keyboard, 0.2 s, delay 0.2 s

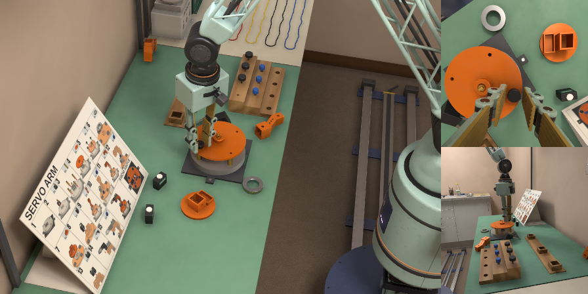R -13 1237 1265, -1 100 1, -79 -1 -62, 34. Base. Camera 1339, 3 71 71, 100 -4 0

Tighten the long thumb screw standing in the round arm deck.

> d1 f1 s1 q9 x19
